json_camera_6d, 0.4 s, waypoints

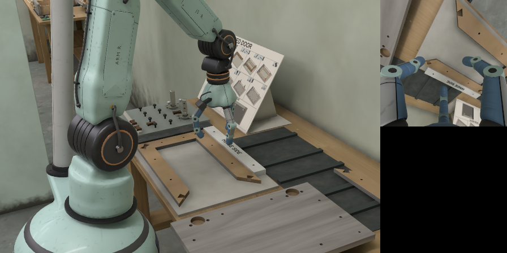R 81 17 1274, 5 91 42, -45 -35 82, 84, tips 0 -50 147, 43 25 147, -43 25 146. Base. Camera 699, -5 -91 -41
{"arm": {"position": [0.081, 0.017, 1.274], "rotation": [-0.890, 0.231, -0.393, -0.453, -0.352, 0.819], "gripper": 0.084, "thumb": [0.000, -0.050, 0.147], "index": [0.043, 0.025, 0.147], "middle": [-0.043, 0.025, 0.146]}, "base": [0.000, 0.000, 0.000]}

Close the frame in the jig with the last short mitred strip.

{"arm": {"position": [0.192, 0.034, 1.243], "rotation": [-0.998, 0.065, -0.004, -0.031, -0.412, 0.911], "gripper": 0.085, "thumb": [0.000, -0.050, 0.147], "index": [0.043, 0.025, 0.147], "middle": [-0.044, 0.026, 0.147]}, "base": [0.000, 0.000, 0.000]}
